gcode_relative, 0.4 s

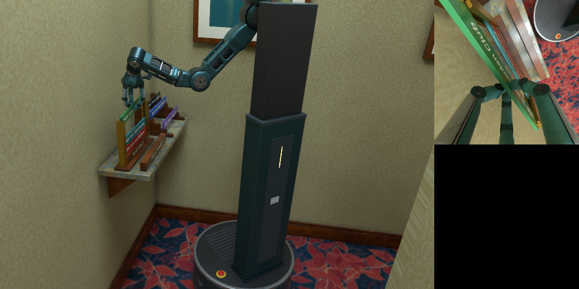R 314 453 1017, 7 7 -100, -98 17 -6, 2, tips 0 -5 152, 14 8 152, -6 3 151. Base. Camera -1116 934 1529, 76 -50 -42, -53 -85 5

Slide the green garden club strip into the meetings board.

G91 G1 X0.4 Y0.0 Z34.4 A0.0 B0.0 C0.0 S27.8
